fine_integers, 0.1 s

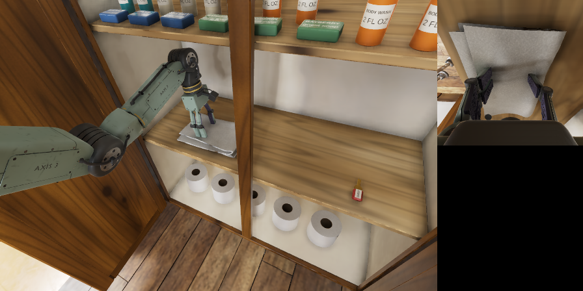R 678 -387 32, -16 -12 -98, 71 -70 -3, 70. Camera 49 -303 563, 69 -13 -71, -28 -95 -10
67760,-38664,3157,28417,11867,-3003,7005

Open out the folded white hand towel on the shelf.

69558,-34942,2972,28630,11935,-2173,6992
